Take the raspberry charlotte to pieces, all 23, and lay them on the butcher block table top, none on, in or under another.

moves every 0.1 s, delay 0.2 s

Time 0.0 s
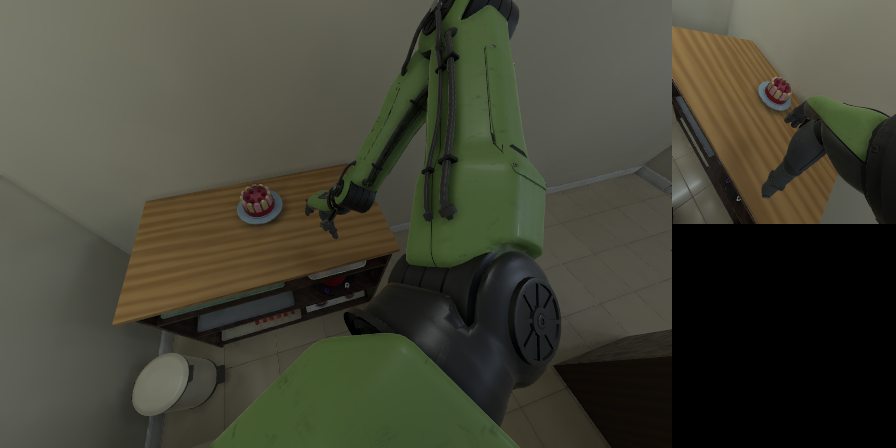C554 R491635347500600500432500573096t515488623i521606624m504606625r487607622e543524345

hold
B504500500
B515500501
B530500501
B544500502
B554500503
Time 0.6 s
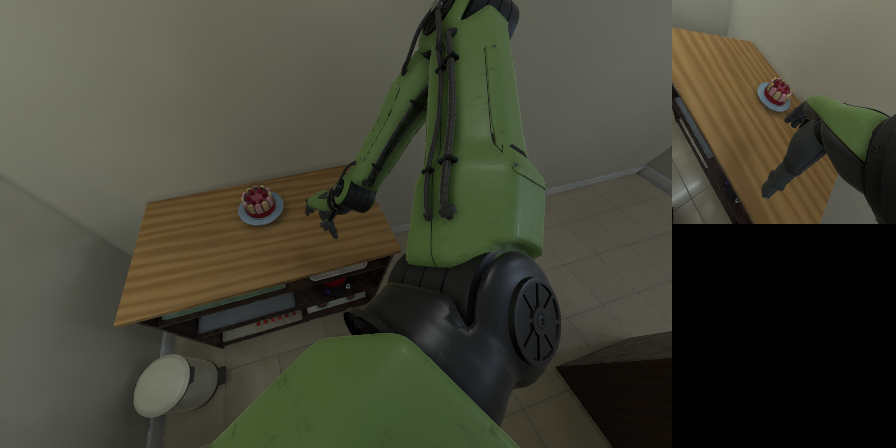C554 R490634348499600500432499573096t515488623i521606624m504606625r487607622e543524346

B560500503
B560500503
B556500503
B548500503
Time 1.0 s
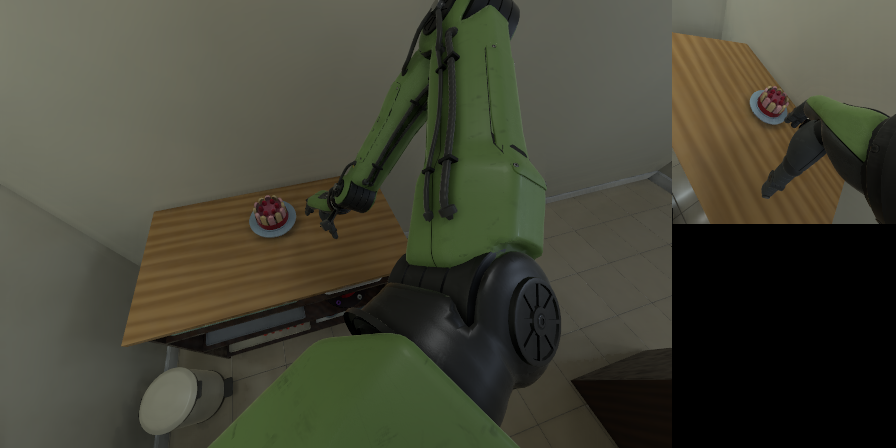C554 R491635347500600500432500573096t515488623i521606624m504606625r487607622e546524342

B537500502
B522500501
B508500502
B500500511
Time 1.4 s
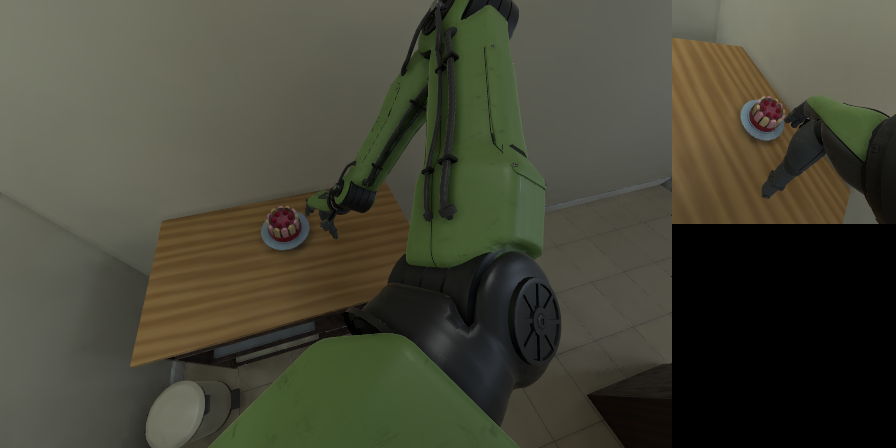C554 R491635347500600500432500573096t515488623i521606624m504606625r487607622e545524343

B499500525
R500499498 B500500540
B500500553
R495501503 B500500564
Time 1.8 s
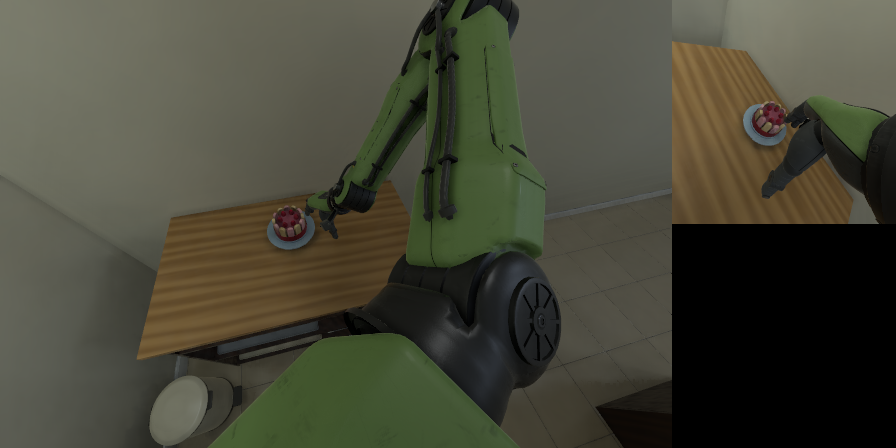C554 R490635348500600500432500573096t515488623i521606624m504606625r487607622e544524346

B501500571
B501500574
B500500574
B500500572
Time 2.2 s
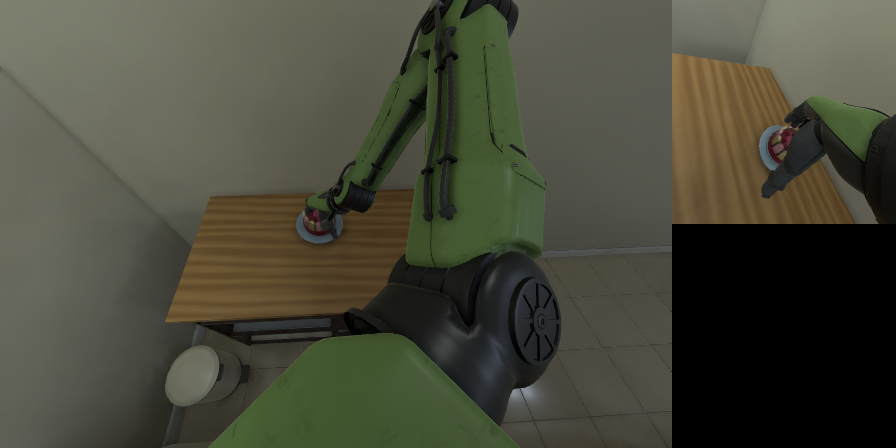C554 R490635347500600500432500573096t515488623i521606624m504606625r487607622e546524344

R499500500 B501500566
B501500558
B500500546
R501500499 B500500532
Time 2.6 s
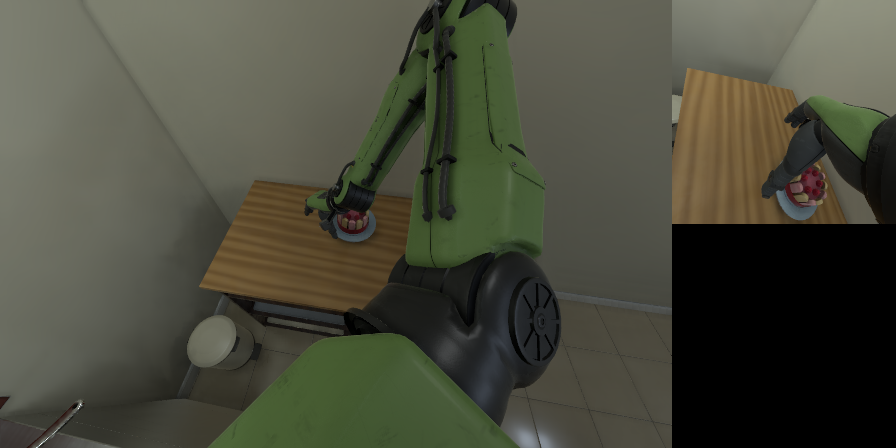C554 R490635347500600500432500573096t515488623i521606624m504606625r487607622e545524344

B500500516
R503500500
hold
hold
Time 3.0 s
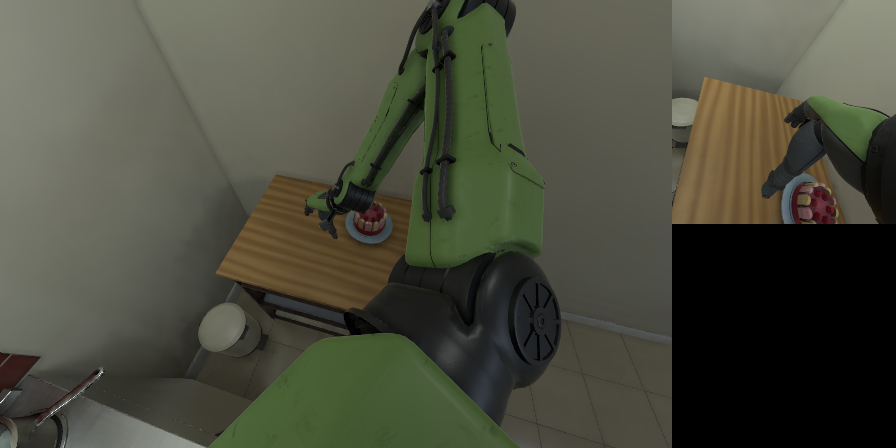C554 R490635347500600500432500573096t515488623i521606624m504606625r487607622e542524345

hold
hold
hold
hold
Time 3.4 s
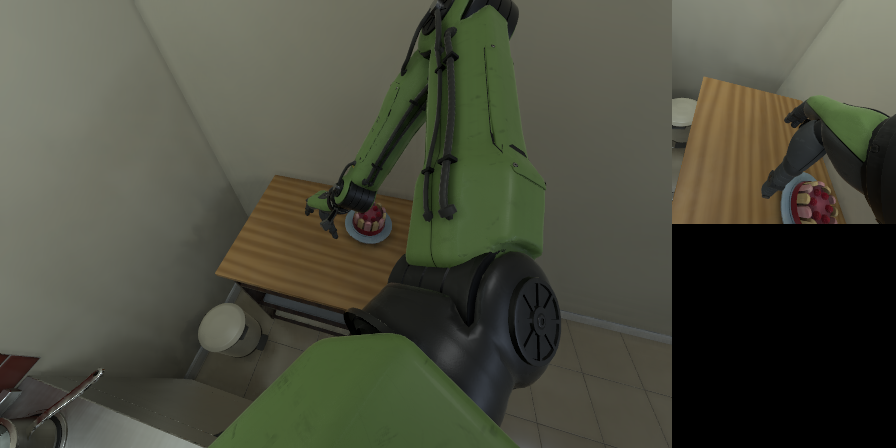C554 R491635347500600500432500573096t515488623i521606624m504606625r487607622e543524345

hold
hold
Ri499500500m500491500r500498500
Ri497500500m500470494r500475500
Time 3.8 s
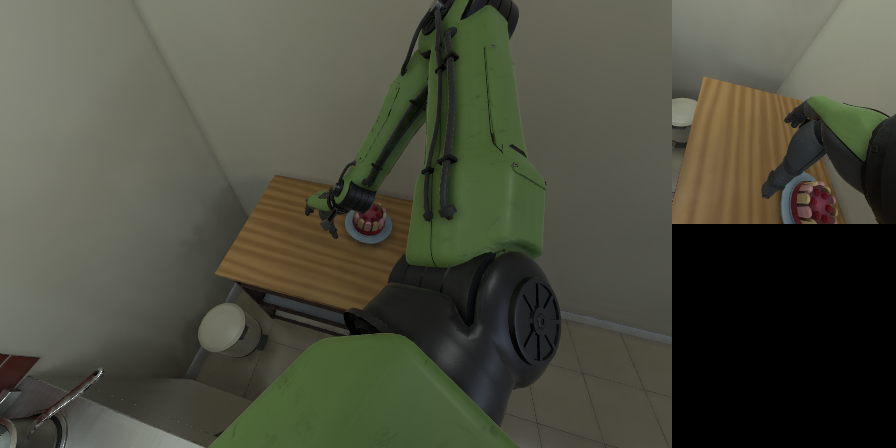C554 R490635347500600500432500573096t515488623i521606624m504606625r487607622e543524345

Ri495500500m501447474r501445484
Ri495500500m502449453r502441459
Rm502470457r503461446
Rr502488464
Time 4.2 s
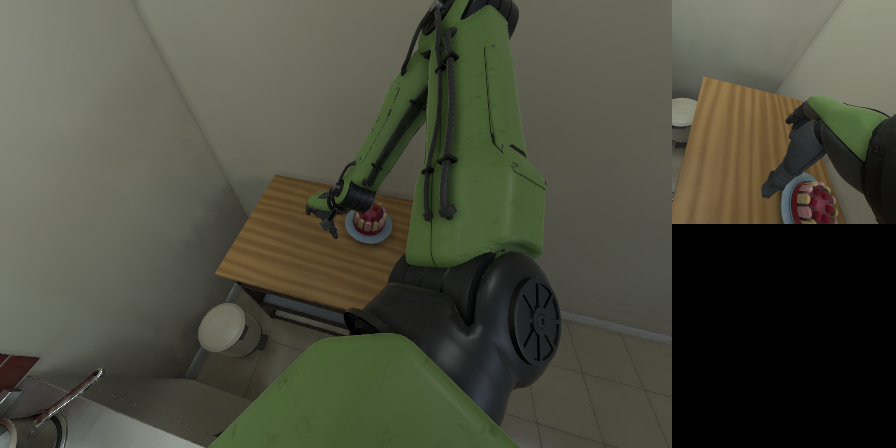C554 R491635347500600500432500573081t515488623i517605624m505562610r488565615e543524345

Rr501498484
Rm500499498r500500495
R501501501t500503501i500492502
R511506508501501500500t500511502i500483502
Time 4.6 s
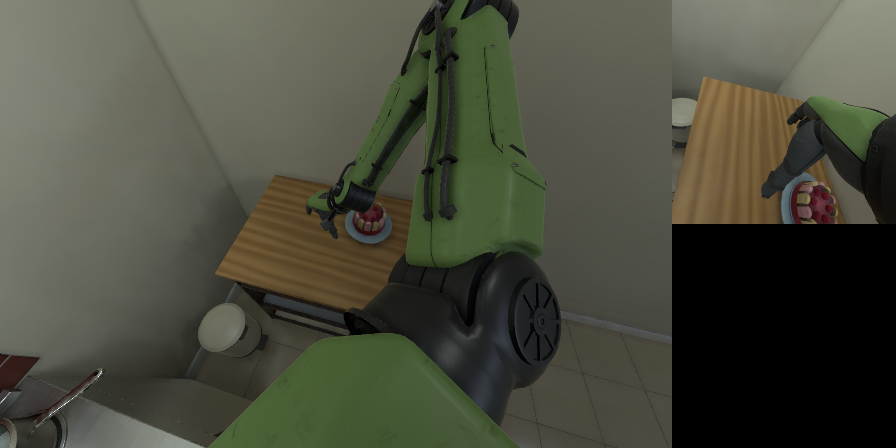C554 R491635347500600500432500573072t515488623i515605624m506544575r490540569e543524345

R522513517502503501500t500511501i500484501
R529516521501505503500t500513500i500489500
R529516521499506505500t500510500i500490500
R525515518499507508500t500511500i500488500
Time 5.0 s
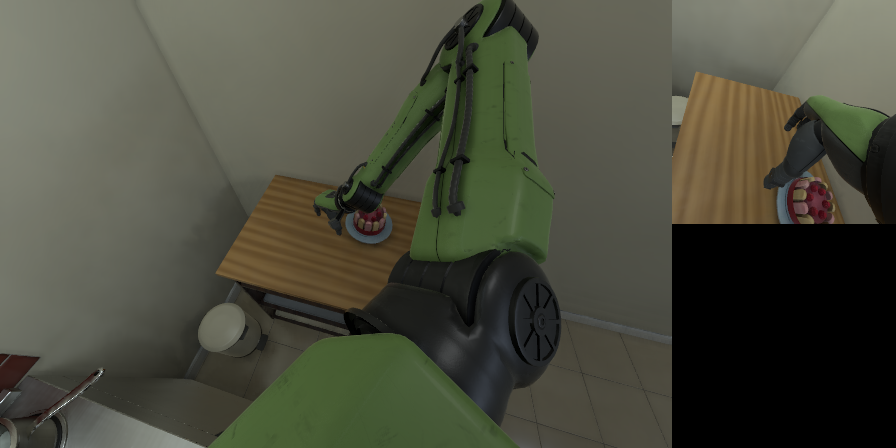C554 R497638352499600501434498575053t515498625i515589626m506543575r490540566e553529345

R521513515499509510500t500513500i500489500
R518511513501512510500i500495500
R518511512502515510500t500510500i500495500
R518511512504517508500t500501500i500496500
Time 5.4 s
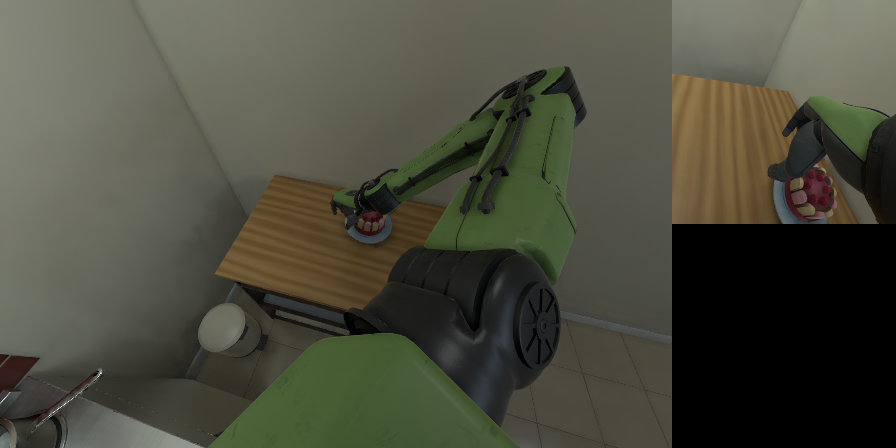C554 R506644359487599500444492582032t515512625i515576626m506543574r490540566e577546335

R519512513505519505500t501514498i502481496m500500498r500500498
R521513514506521501500t500504500i500498500m500501500r500500499
R521515516506522497500t500506499i500496499
R523518519505523493500t499497501i498508502m500500501r500500501
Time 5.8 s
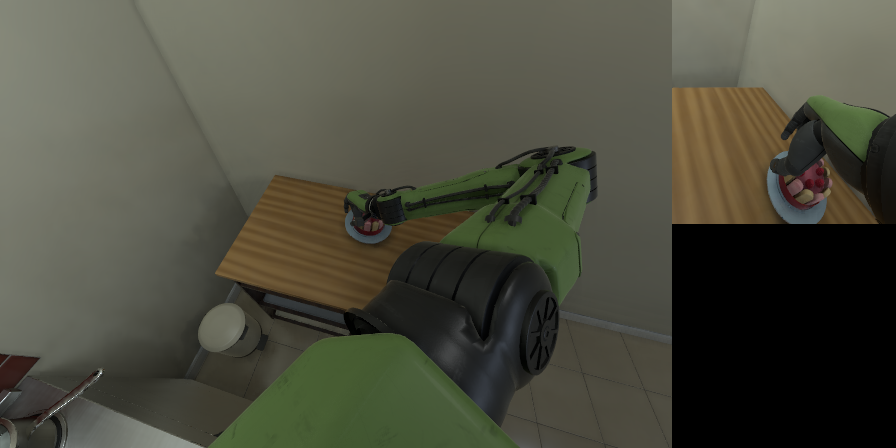C554 R514649365479597511468483593016t516523624i516565624m506543573r490540565e592566320

R524519522503524489500
R525520525499524486500
R526520527496522483500i500502500
R528520529492520482500
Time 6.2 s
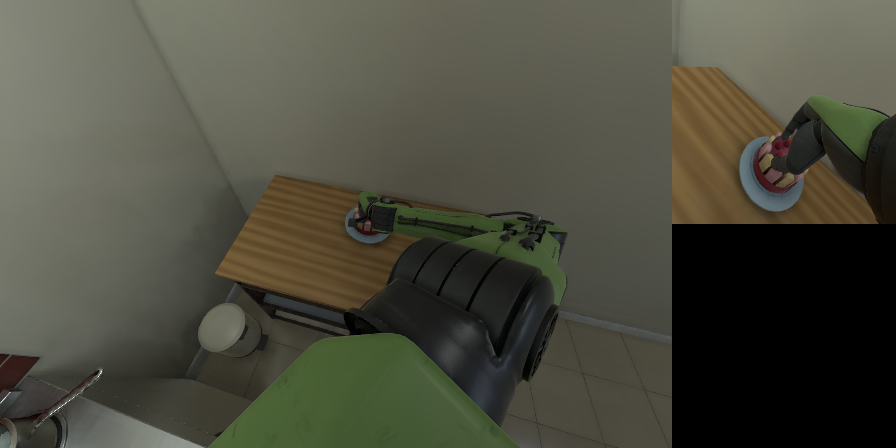C554 R525657374496598521498479598020t515522625i515571626m506544574r490540566e592593305

R530519530489518482500
R529517528487514484500
R526513524488510487500
R518507515492506492500
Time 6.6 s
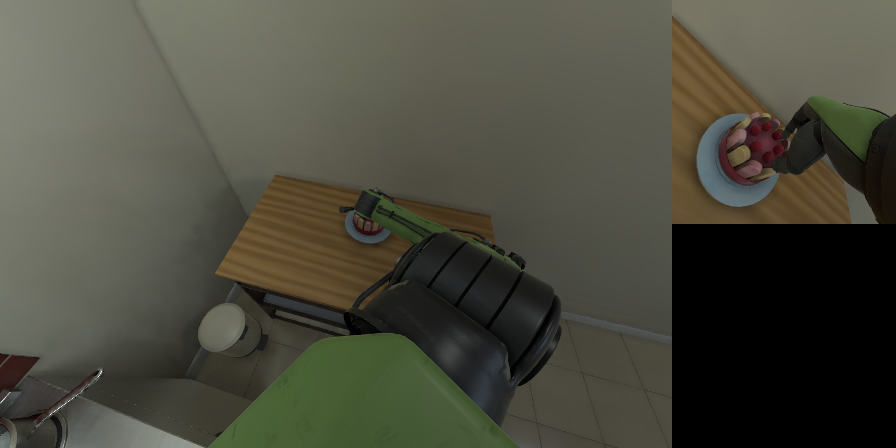C554 R537667384524597505521490597021t515521625i515572626m506543574r490540566e575611304

R510501506
hold
hold
hold
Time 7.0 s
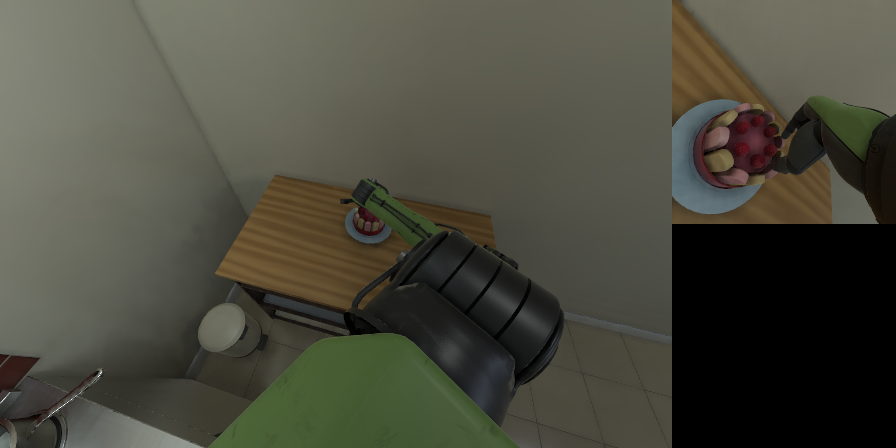C554 R543670389533594493528498596021t515521625i515572626m506543574r490540566e566614309

hold
R500499501
hold
hold
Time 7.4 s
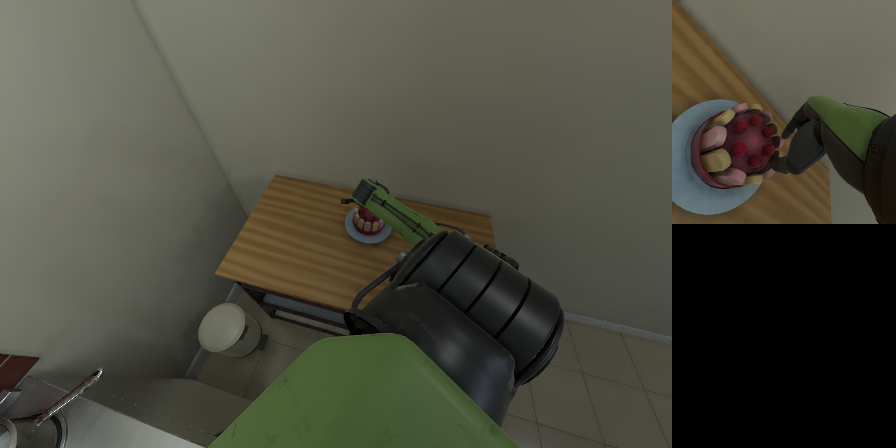C554 R543669389533594494527497596021t515521625i515572626m506543574r490540566e566614309

hold
R501509501499500501500t500507500i500494500
R502519502498500502500
R501520502t500507500i500494500
R501514501499499501500t500506500i500494500
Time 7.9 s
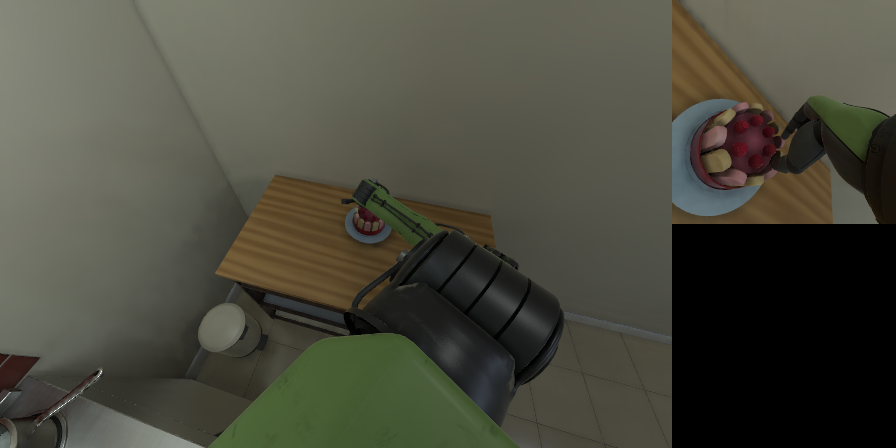C554 R544672389532594493528498596017t515524625i515569626m506543574r490540566e566614310

R500507500t500505500i500494500
R500503499500500500500t500505500i500493500
Rt500506500i501493500
Rt501504498i501494498
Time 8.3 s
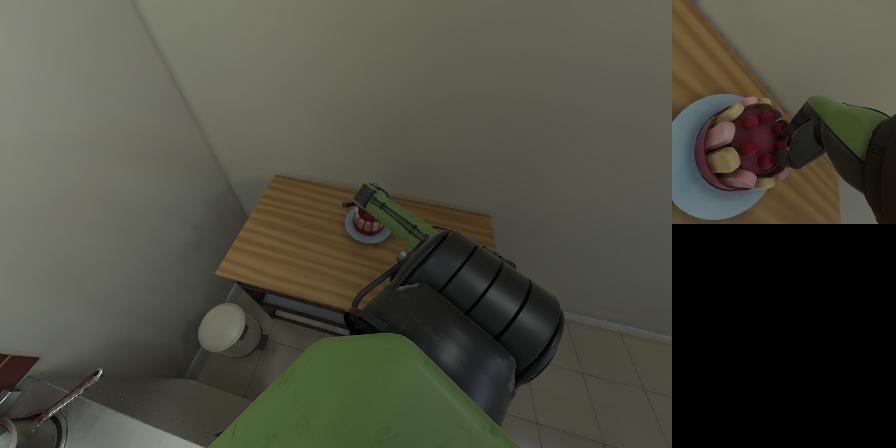C554 R544677390531595492527500596007t515531625i515563626m506543574r490540566e564616309

Rt501506498i502492497m500500497r500500498
Rr500500497
Ri501493498m500500497
Rm500500497r500500497
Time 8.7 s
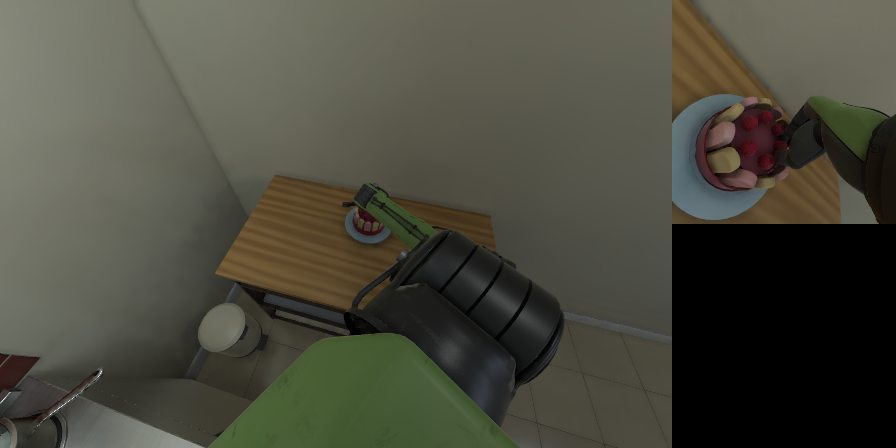C554 R544677390530595492527500596006t515532625i516561626m506544573r490540565e564616309

R499499499500499500500
R497486495501495497500m500500497r500500497
R493474489501490495500i501495498m500500497r500501498
R484477477500482495500t501505499i501495499
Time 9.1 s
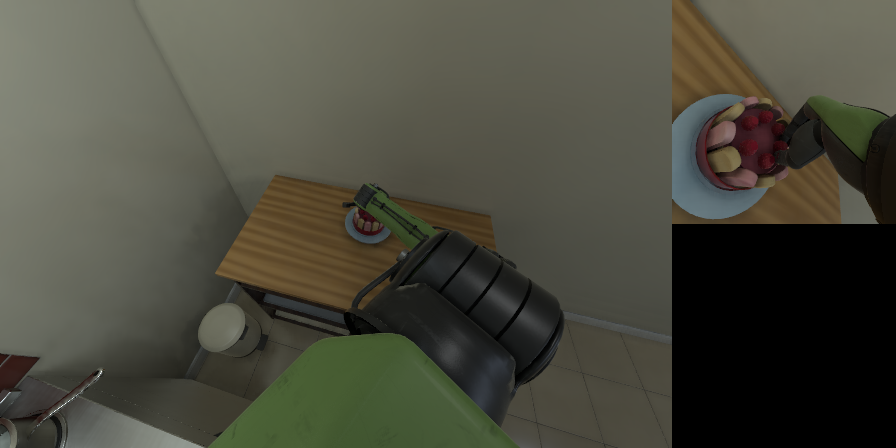C554 R544676389531595492526500597006t515532625i515561626m506544569r490540561e564616309

R477489465498474496500m500500499
R473499459498470497500m500500501
R472505458498469499500t500506498m500500501
R471514457497469502500t500507498i500494498
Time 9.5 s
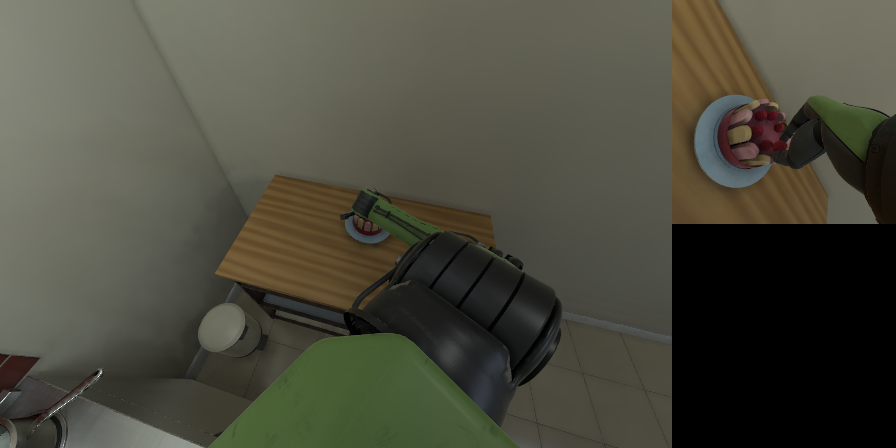C554 R537668379538592503496499600006t515532625i516562626m506544567r490541560e572614304

R472523458497471504500m500500499
R477535464497475505500i501493498
R483545474498481505500r500501499
R491550485498486504500
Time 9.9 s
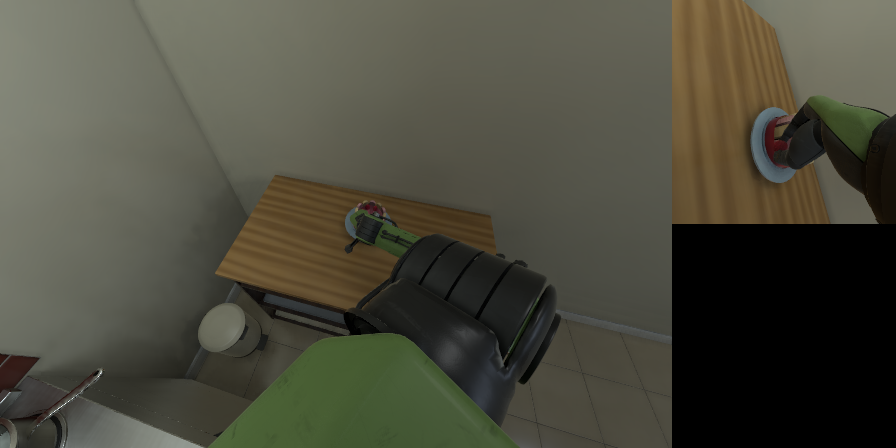C554 R526674363532593515455501589006t515532624i515562626m506544567r490541560e580614292

R496548493499490503500
R499539497500494502500
R499527499500497501500
R500514499
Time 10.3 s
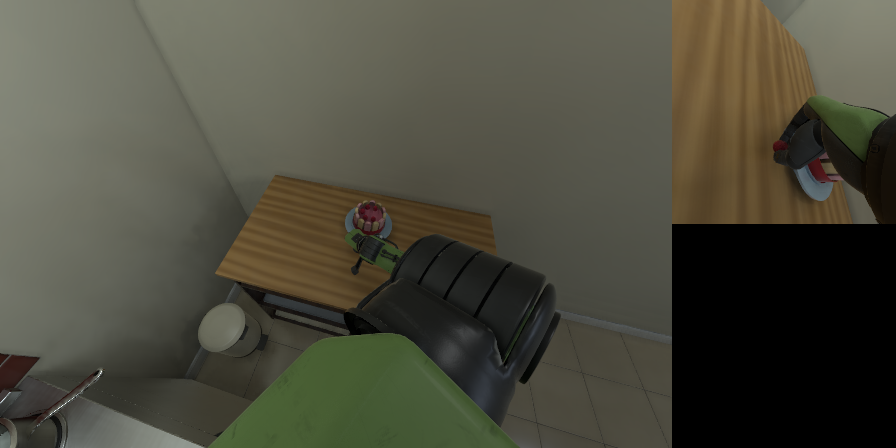C554 R522694358525595519439500579006t515532624i516562626m506544567r490542559e576620282

Rt500505499i500495499
R500501499500500500500t501505499r500499501
Rm500500501
Rt501504499i501496499
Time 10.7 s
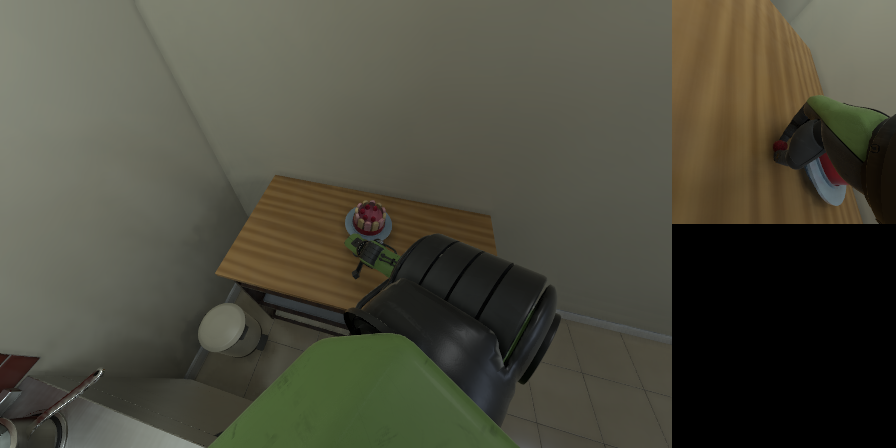C554 R522699357524595519437500578006t515532625i515562626m506544567r490542559e572623281

Rt500501500i500499500m500500501r500501500
R500502500t500499500i500501500m500500499r500501499
R500501500t500498500i500503500m500500499
R500499500t500497500i500504500
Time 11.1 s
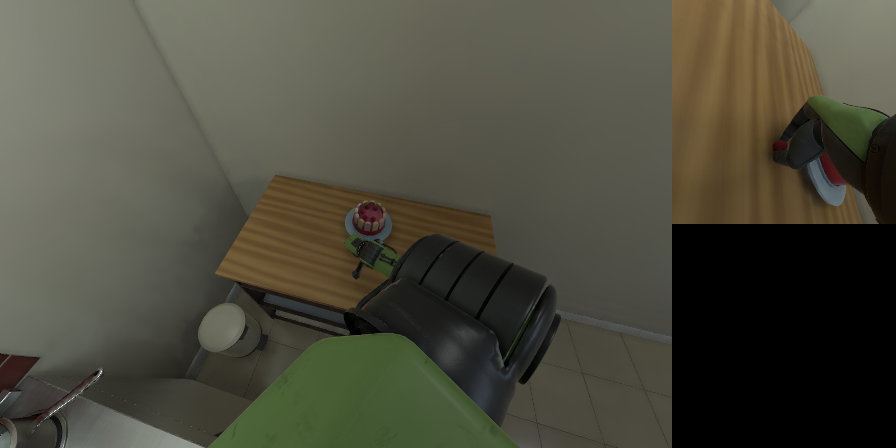C554 R522699357524595520437500578006t515531625i515562626m507544568r490542560e572623281

R500489500500501500500t500496500i499505500
R500476501500503500500t500492500i499510500m500500502r500499503
R500462503500507500500i500507500m500499504r500499505
R501453508500512500500m500498504r500499505
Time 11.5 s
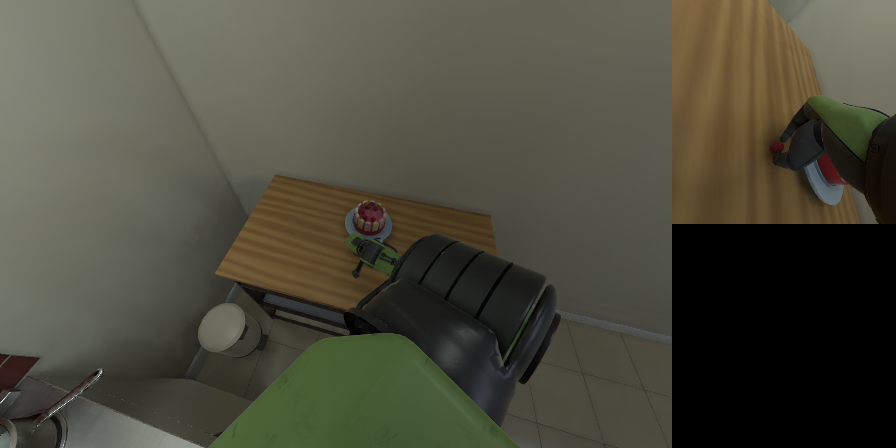C554 R522696357524595519438500578012t515528625i515566626m507544567r490542559e573622281

R503454520500519500500m500499504r500499504
R505460532501524500500m500501504
R506472541501528501500
R507482545501530503500r500500501
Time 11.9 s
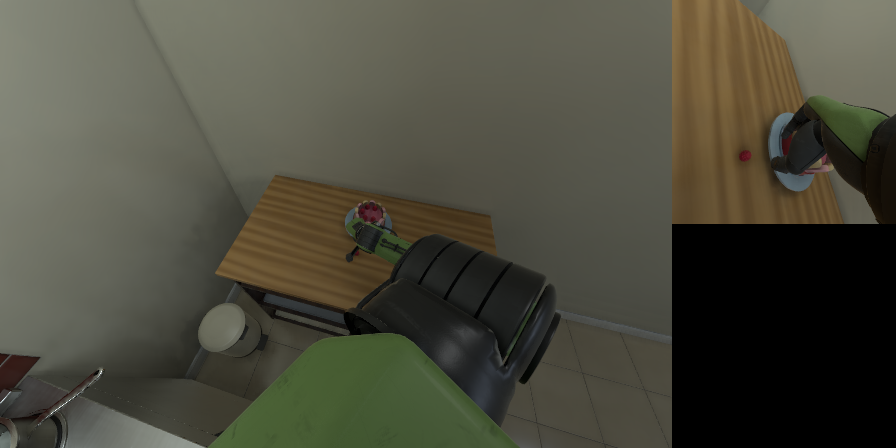C554 R523678363527595514456499590020t515522625i515572626m507542572r490541565e578617288

R509489545501530505500
R510491545501530506500
R511492544502529507500
R510493539502526507500
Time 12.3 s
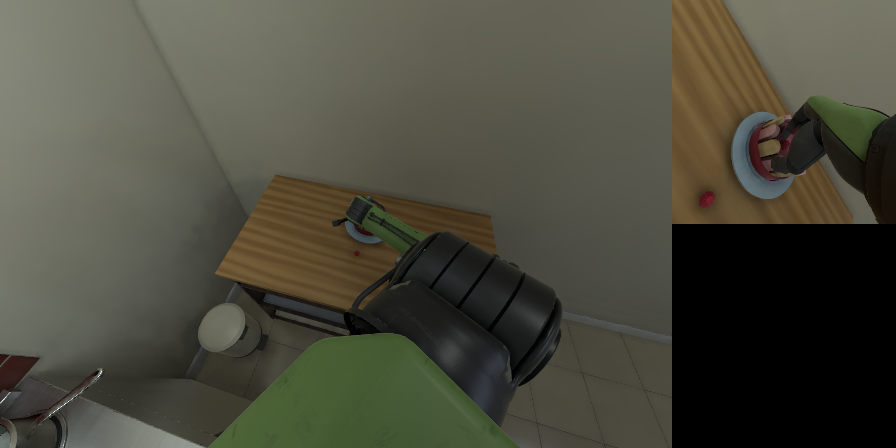C554 R526671380526597504497497600021t515522625i515572626m507543574r490540566e569618300

R507496525502516505500
hold
hold
hold
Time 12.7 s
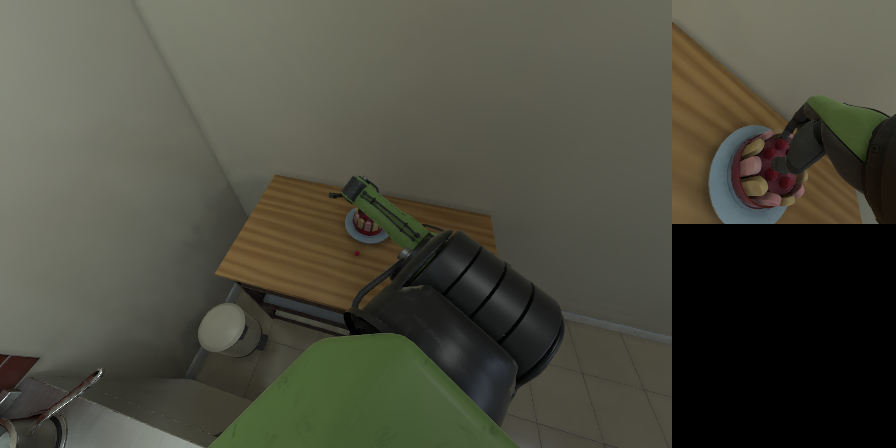C554 R528670393518598499528496596021t515522625i515572626m507543574r490540566e559617310

hold
hold
hold
hold
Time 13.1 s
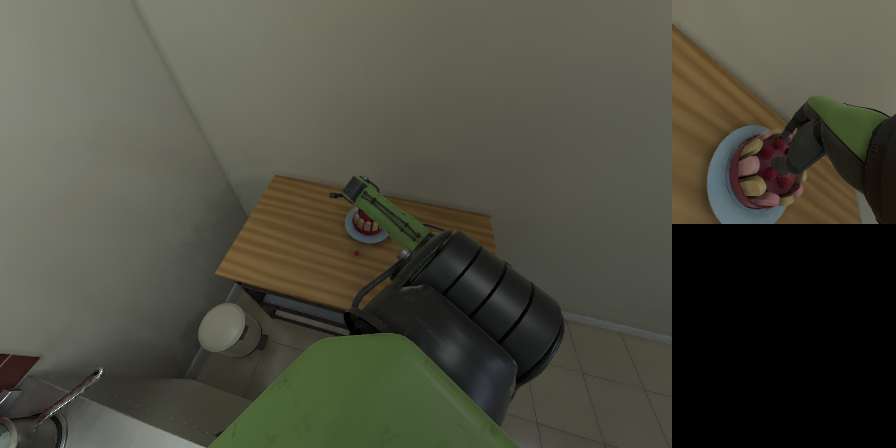C554 R529669394518598499527496596021t515522625i515572626m507543574r490540566e559617311

hold
R500510499499500501500t500506500i500493500
R499520500498500502500
R499520500t500506500i500492500
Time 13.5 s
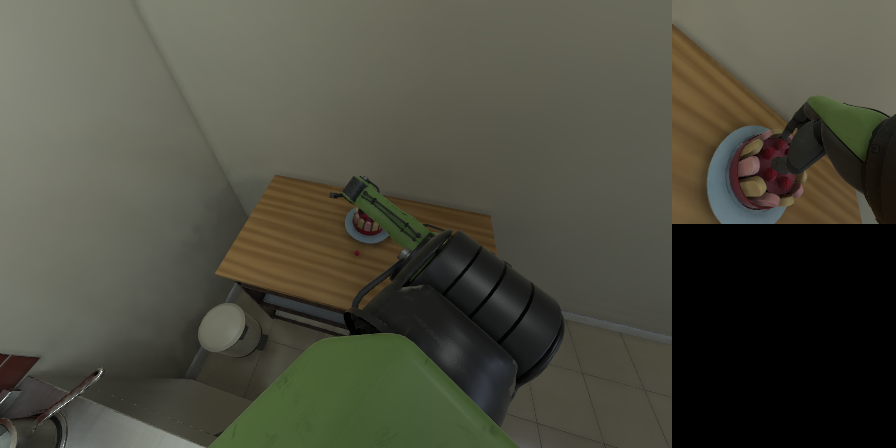C554 R529669394518598499527496596021t515522625i515572626m507543574r490540566e559617311

R499513500499499501500t500506499i500492499
R500507500t500505500i500492500
R500503500t500504500i501493500
Rt501501499i501498499
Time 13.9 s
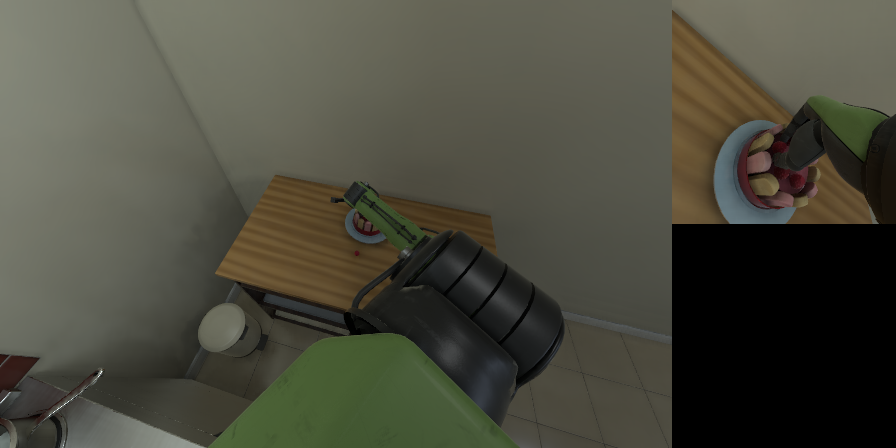C554 R529677393516599497527499596009t514529624i515562626m507543574r490540566e557619310

Rt501505498i501494497m500500498r500500499
Rm500500497r500500497
Rt501506499m500500497
R500499499m500500497r500500497
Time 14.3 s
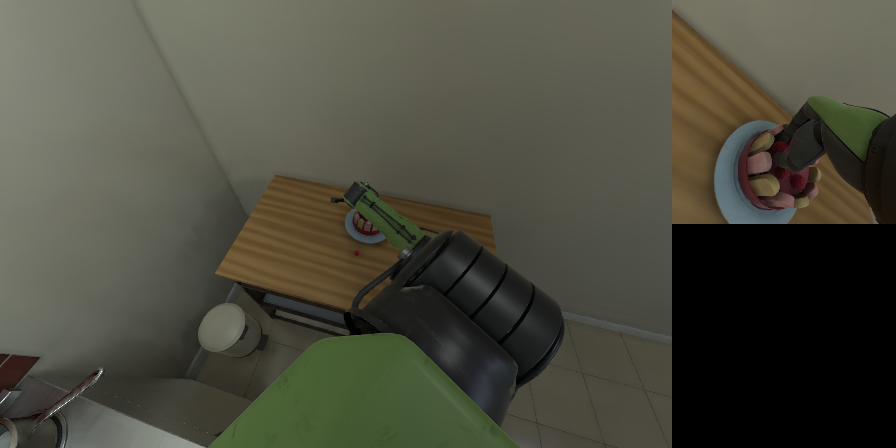C554 R528677394515599497527499596007t514529624i516559625m507544573r490540565e556619310

R500486499501498498500i501495499m500500497r500500497
R497473499502495496500
R484480498502489498500m500500497r500501498
R468501494500483501500t500504499i500496499
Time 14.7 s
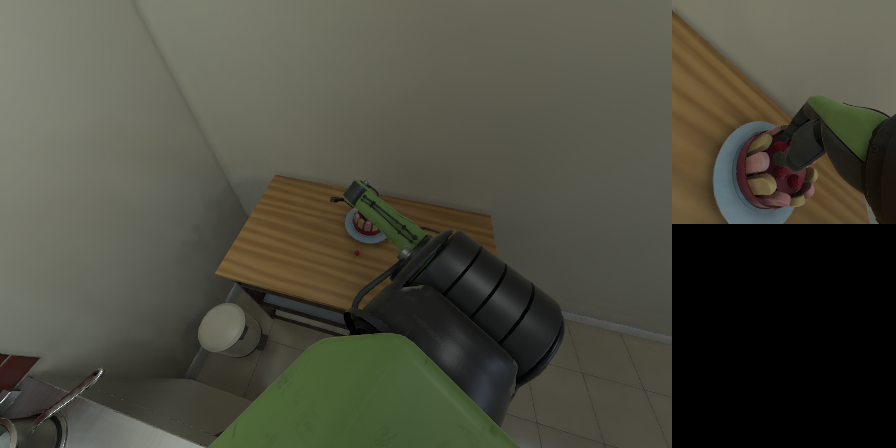C554 R528673393517598498525497597007t515530624i516560625m507544569r490540561e557618310

R459522493499481503500m500500499
R458534495498482505500
R461540495498484505500t501505499
R465541495499486504500
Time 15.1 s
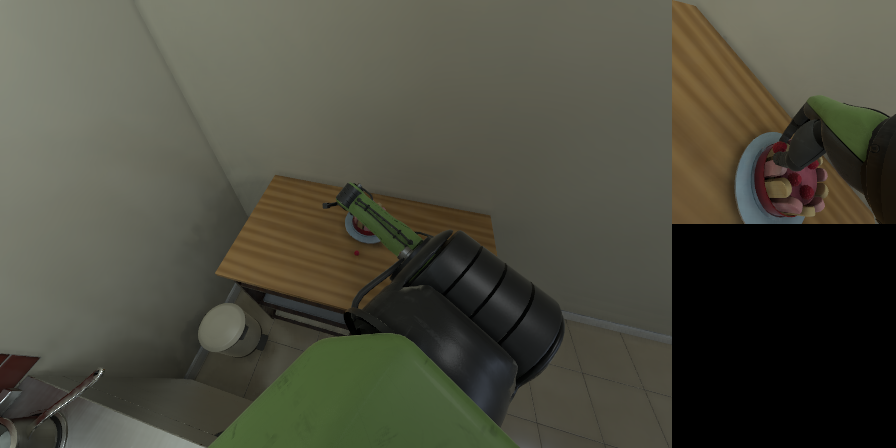C554 R515676392516599502502497600007t515530624i516560626m507544567r490541560e555621308

R474539496499489503500
R483534497499491502500
R491528499499494501500i501494499
R496521499499497500500t500506498i501494498
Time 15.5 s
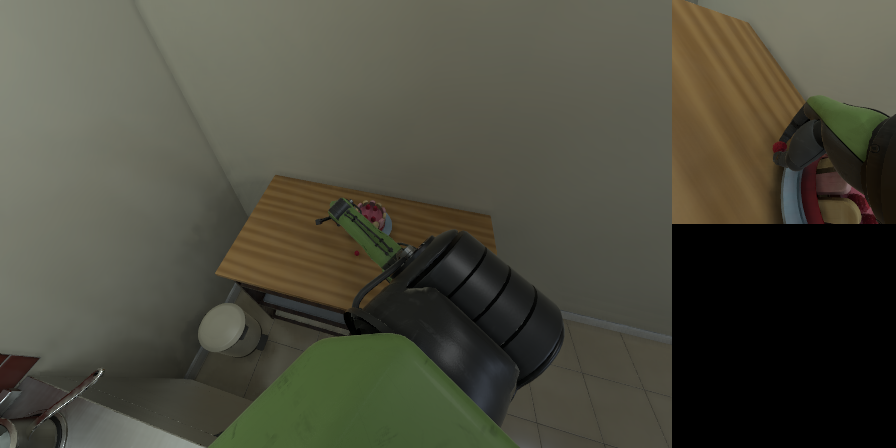C554 R502692390511599502483499599007t515530624i516560626m507544567r490541560e543626305

R499511500t500506499m500500499r500500499
Rt500504499i500496499
R501501499m499500500r499500500
R501501500500500500500t501505499r500500501
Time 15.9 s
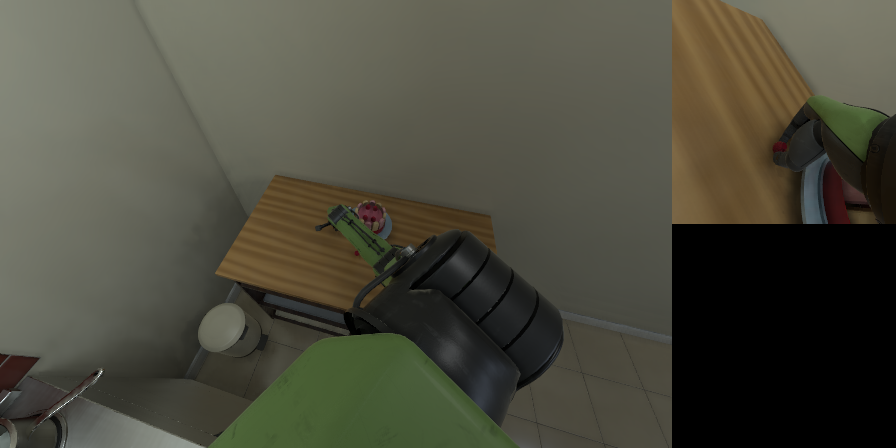C554 R501699390510599502479500598007t515530624i516559625m507544567r490541559e538626306

Ri501496499m500500501
Rt500504499i500497499
R501502500t500501500i500499500
Rt500499500i500501500m500500499r500500499
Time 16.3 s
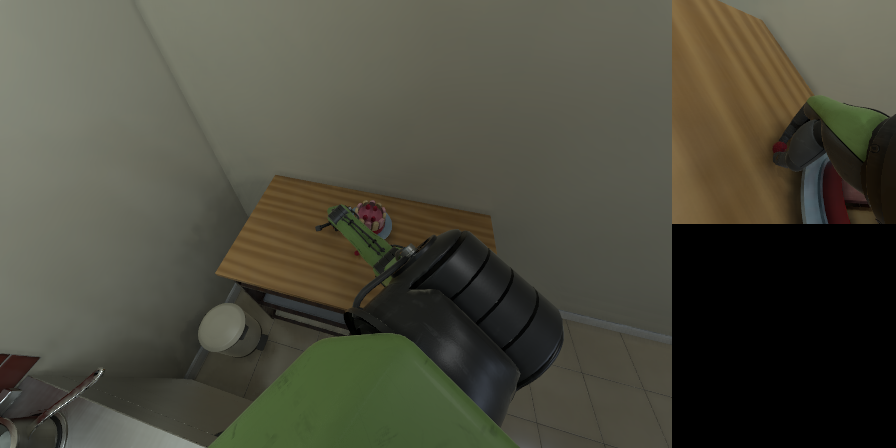C554 R501699390510599502479500598007t515529624i516559626m506544567r490541560e538626306

Rt500498500i500503500
R500500500t500497500i499505500
R500491500500501500500t500496500i499506500
R500479500500504500500t500492500i499514500m500500502r500499503
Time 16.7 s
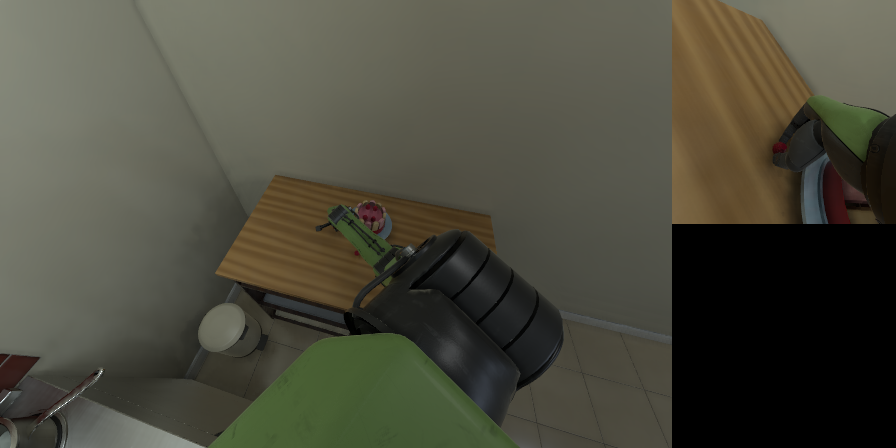C554 R501699390510599502479500598009t515528624i516560625m507544567r490541559e538626306

R502469500498510501500t500496500i500510500r500499505
R504464500497517502500i500506500r500499505
R507464500496520502500m500500505r500500504
R511467500495522501500i500499500m500500505
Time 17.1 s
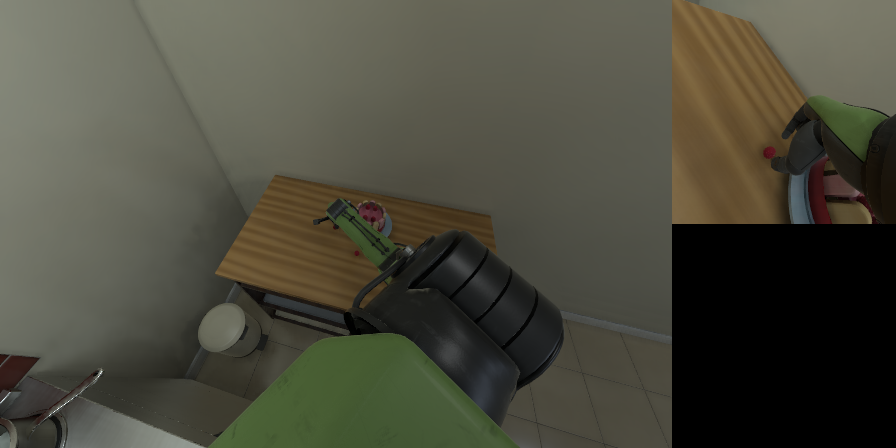C554 R501690390509600500489501599022t515521625i515573625m507544568r490540563e540626305

R518470499495524499500
R524473498495525498500
R529478497495527497500m500500501
R532484496495528496500
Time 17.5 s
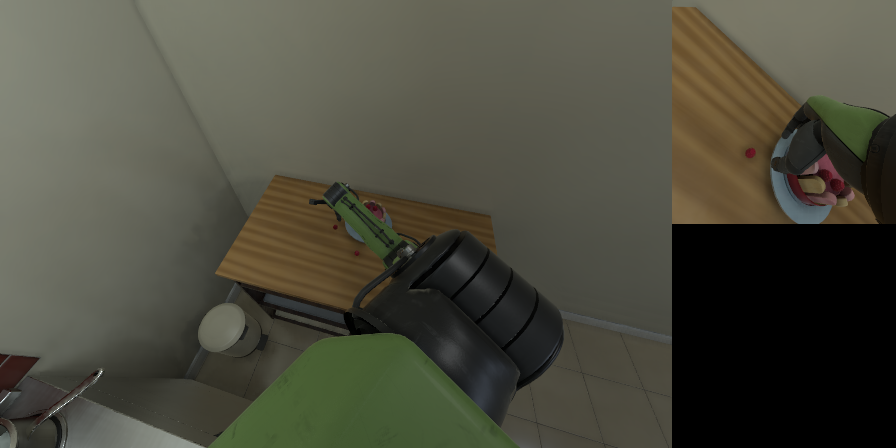C554 R507676389506599491521508597021t515522625i515572625m507544573r490540566e543623309

R535488496496528495500
R537491495496528494500
R537492495498527494500
R537494495499527493500
